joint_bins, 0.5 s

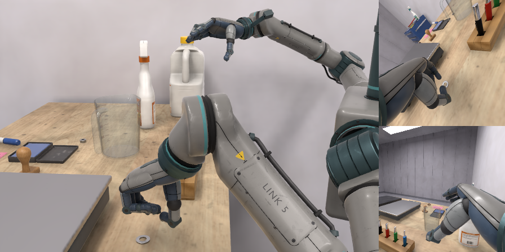R joints 130 73 82 112 -33 -42 28, 493 -99 269, 9 79 -60, 80 30 52, 93, tips 15 -10 122, 21 103 119, 4 105 123, -13 105 119, -28 101 98. L joints 145 120 74 126 -54 -115 40, 367 428 38, 2 -1 -100, -99 13 -2, 5, tips 17 -30 102, 19 -63 102, 6 -36 85, -8 -31 77, -18 -32 69. Torso joints 654. Camera 71 908 381, 41 -86 -30, -90 -43 0

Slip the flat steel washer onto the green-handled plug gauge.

128 128 128 128 128 128 128 255 128 128 128 128 128 128 128 128 128 128 128 128 128 128 128 136 129 114 111 138 135 78 32 128 128 128 128 127 129 128 128 128 128 128 128 128 128 128 128
